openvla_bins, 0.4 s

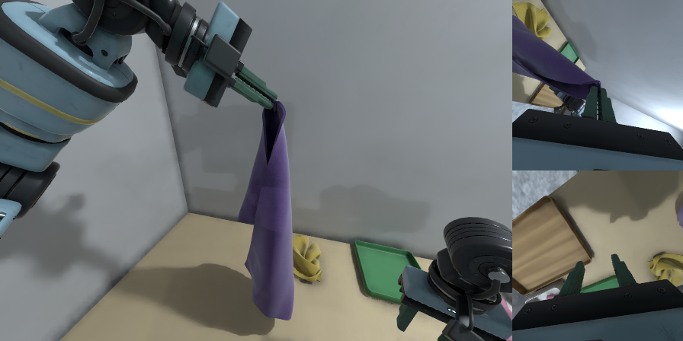R 309 300 316, -1 91 41, -85 -21 47, 49. L 19 -122 290, 79 32 52, 46 -87 -16, 4. Base. Head 13 24. Camera 604, 0 -91 -41

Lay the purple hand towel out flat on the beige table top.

128 128 128 128 128 128 115 128 128 128 128 128 128 13 118 122 129 128 128
